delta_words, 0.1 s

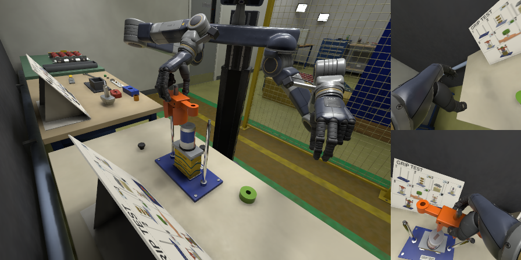R -51 204 536, 9 95 -30, -84 -9 -54, 42, tips 14 17 124, 24 74 125, 6 74 125, -10 43 55, -22 42 50. L 321 265 368, -4 94 -33, 38 32 87, 72, tips 15 -3 124, 24 -90 126, 6 -91 126, -10 -41 66, -21 -39 59. Base. Camera 517, 2 51 86, 100 -5 0

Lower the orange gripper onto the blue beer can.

R right 32 down 2 near 1 ccw 7 close 15t505535489i498483496m499483495r500500500l500500500 L right 0t500500500i500500500m500500500r500500500l500500501 B500500500
